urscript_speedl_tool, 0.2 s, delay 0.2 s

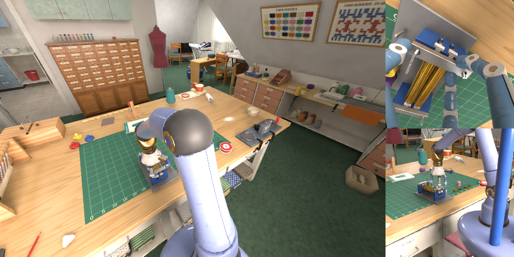R -186 587 436, 0 100 0, -82 0 -58, 48, tips 0 -63 147, 14 10 147, -13 9 147. Camera 690, 0 60 80, 100 0 0

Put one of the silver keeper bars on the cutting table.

speedl(in_tool([-0.002, -0.006, -0.007, 0.00, 0.00, 0.00]), a=5)
rq_move(196)
set_thumb([0.000, 0.000, 0.000])
set_index([0.000, 0.000, 0.000])
set_middle([0.000, 0.000, 0.000])
